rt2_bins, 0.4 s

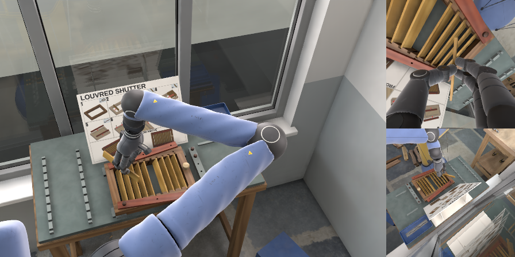R 508 -513 144, 10 15 -98, -29 95 11, 0, tips 0 3 168, 15 19 180, -15 19 180. Base. Camera -363 -110 1386, 52 -43 -74, -61 -79 3

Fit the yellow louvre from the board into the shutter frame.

0 119 116 128 134 131 115 255 128 128 128 128 128 128 128 128 128 128 128 128
